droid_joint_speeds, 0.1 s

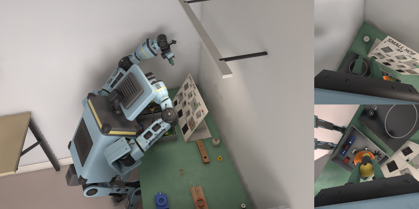R joints 139 -4 -73 86 105 -106 -30, 400 93 225, 1 -1 -100, 82 57 0, 31. L joints 152 25 -84 49 91 -105 25, 663 270 353, 29 -1 -96, 0 -100 1, 22. Torso joints 307. Base. Camera -68 -1159 1454, 28 67 -68, 89 -44 -8

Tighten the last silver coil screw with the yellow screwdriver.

[-0.07, -0.05, 0.14, -0.02, -0.11, -0.12, -2.12, 0.80, 0.04, -0.02, 0.00, -0.04, 0.00, -0.02, -0.02, 0.80, -0.014, 0.000, 0.000, 0.00]
